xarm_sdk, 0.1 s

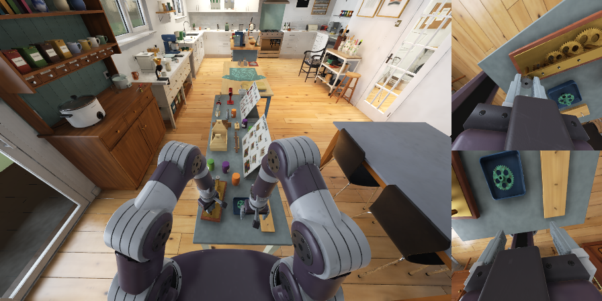R 324 -131 134, 0 0 -100, 0 -100 0, 94. L 378 82 102, 0 0 -100, 73 -69 0, 25. Base. Camera 25 0 867, 72 0 -70, 0 -100 0
right.set_servo_cartesian([323.6, -130.9, 134.1, -179.8, 0.1, -0.1])
right.set_gripper_position(847)
left.set_servo_cartesian([377.6, 81.7, 102.2, 179.9, 0.3, 46.7])
left.set_gripper_position(226)
base.move(0.0, 0.0, 0.0)

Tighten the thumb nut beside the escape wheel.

right.set_servo_cartesian([323.5, -130.7, 134.1, -179.8, 0.1, -0.1])
left.set_servo_cartesian([377.5, 82.6, 102.4, 180.0, 0.3, 18.2])
left.set_gripper_position(183)
base.move(0.0, -0.1, 0.0)
